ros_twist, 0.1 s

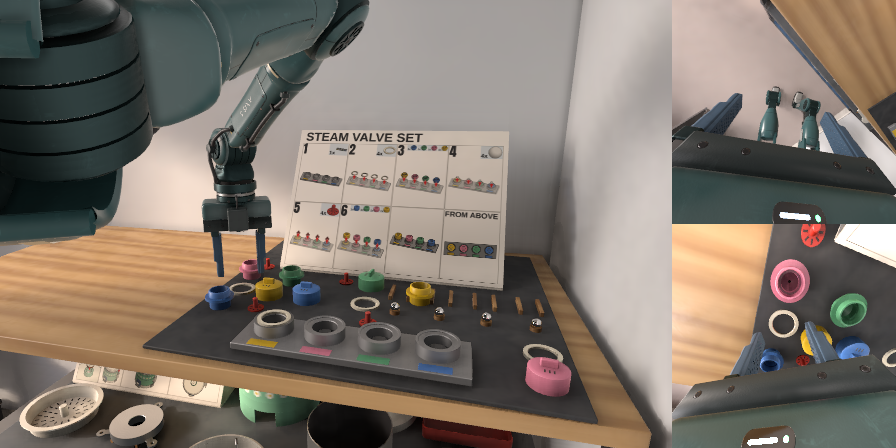R 493 -348 870, 0 0 -100, -4 -100 0, 58. L 398 124 1057, 0 0 -100, 0 -100 0, 110. Base. Camera -245 -308 1141, 93 -27 -26, -28 -96 -1

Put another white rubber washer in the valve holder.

right_twist: {linear: {x: -0.003, y: -0.004, z: -0.055}, angular: {x: 0.00, y: 0.00, z: -0.04}}
right_gripper: {position: 0.058}
left_twist: {linear: {x: 0.000, y: 0.000, z: 0.000}, angular: {x: 0.00, y: 0.00, z: 0.00}}
left_gripper: {position: 0.110}
cmd_vel: {linear: {x: 0.000, y: 0.000}, angular: {z: 0.00}}
